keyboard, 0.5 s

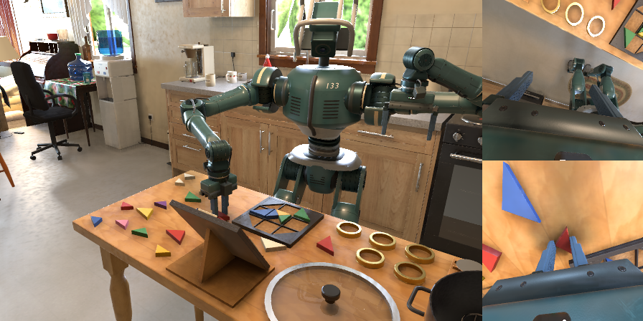R -71 569 1010, 0 100 0, 73 0 68, 28. L 477 308 1007, 0 100 0, -89 0 46, 110. Base. Camera 590, 0 36 93, 100 1 0

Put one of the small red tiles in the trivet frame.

R> d1 r28 q2 x3
